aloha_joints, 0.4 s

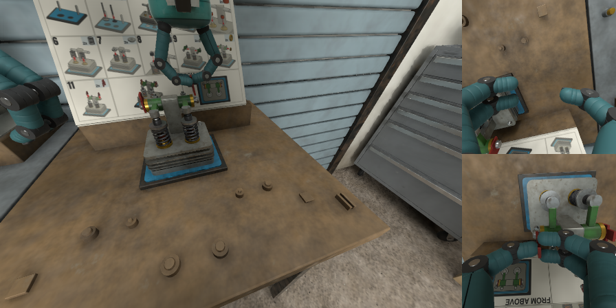R joints 86 31 -61 75 82 -97 -32, 518 -46 161, -1 2 -100, -2 100 2, 0, tips 0 -9 129, 12 7 130, -12 7 130. L joints 71 57 -55 114 84 -98 -40, 408 172 152, 0 1 -100, 33 94 0, 47, tips 0 33 130, 12 -31 130, -12 -31 130. Torso joints 485. Base. Head -17 40. Camera 190 -25 251, 73 -23 -64, -29 -96 0
[1.247, 0.989, -0.955, 1.982, 1.475, -1.715, -0.698, 0.37, 0.000, 0.033, 0.130, 0.012, -0.031, 0.130, -0.012, -0.031, 0.130, 1.500, 0.538, -1.060, 1.303, 1.427, -1.694, -0.555, 0.00, 0.000, -0.009, 0.129, 0.012, 0.007, 0.130, -0.012, 0.007, 0.130, 0.485, 0.000, 0.000, 0.000, -0.298, 0.696]

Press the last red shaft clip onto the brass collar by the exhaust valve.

[1.246, 0.989, -0.955, 1.982, 1.475, -1.715, -0.698, 0.38, 0.000, 0.033, 0.130, 0.012, -0.032, 0.130, -0.012, -0.032, 0.130, 1.479, 0.534, -1.058, 1.299, 1.425, -1.676, -0.562, 0.00, 0.000, -0.005, 0.126, 0.012, 0.002, 0.127, -0.012, 0.002, 0.127, 0.485, 0.000, 0.000, 0.000, -0.296, 0.696]
